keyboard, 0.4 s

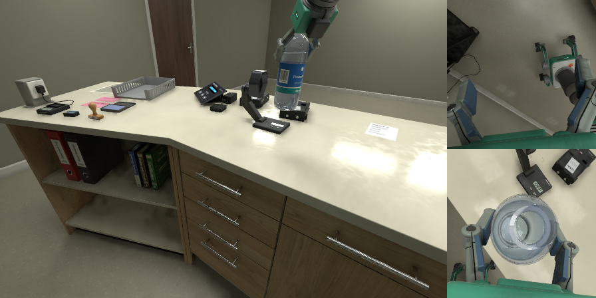R 180 56 582, -8 79 61, 99 0 14, 67. L -482 119 281, 1 100 0, 94 0 35, 116. Base. Head -21 30. Camera 358, 0 50 87, 100 -1 0

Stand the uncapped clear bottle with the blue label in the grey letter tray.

R> d4 f2 w2 x7 L> d4 r1 w2 B 56 17 3.3
